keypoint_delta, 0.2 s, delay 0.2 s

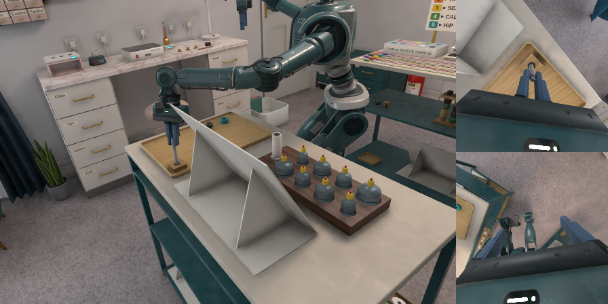R 61 221 1644, 0 100 0, 16 0 99, 110. L -221 453 882, -7 99 -15, -92 0 40, 12. Base. Camera 558, -4 50 87, 100 9 0

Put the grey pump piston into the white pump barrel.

L499495499511500496490500505 B500500500
